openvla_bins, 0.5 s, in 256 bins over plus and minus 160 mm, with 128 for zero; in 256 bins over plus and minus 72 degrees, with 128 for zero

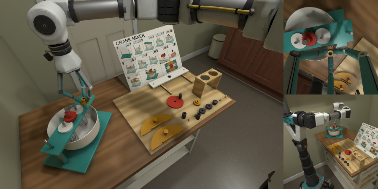R -231 14 593, 5 72 70, 80 -45 41, 14, tips 0 -15 199, 12 7 199, -11 6 199. Base. Camera 616, -5 -72 -70

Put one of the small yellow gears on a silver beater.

106 134 129 127 129 129 0 128 128 128 129 129 128 127 128 128 128 128 128
